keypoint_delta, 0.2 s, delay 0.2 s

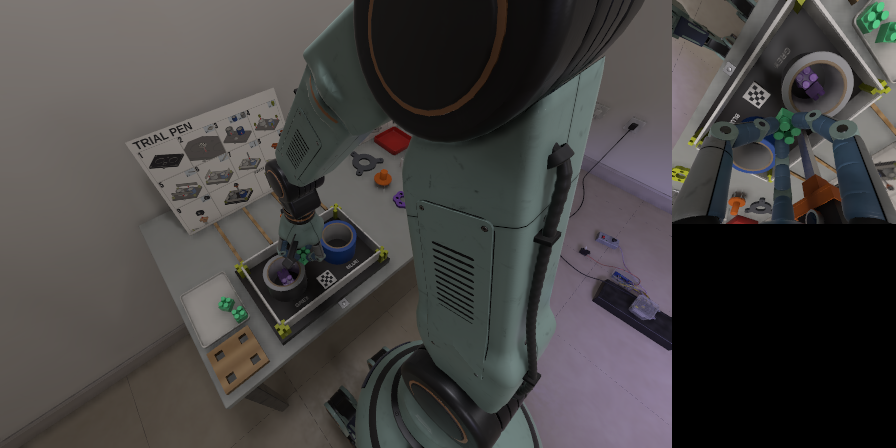R -74 566 339, -3 100 1, -77 -3 64, 21, tips 0 -15 144, 19 8 145, -18 7 146. Base. Camera 710, 0 80 60, 100 0 0

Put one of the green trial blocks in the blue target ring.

R561504569491500513515501494t500500500i493499497m507499497 B500500500
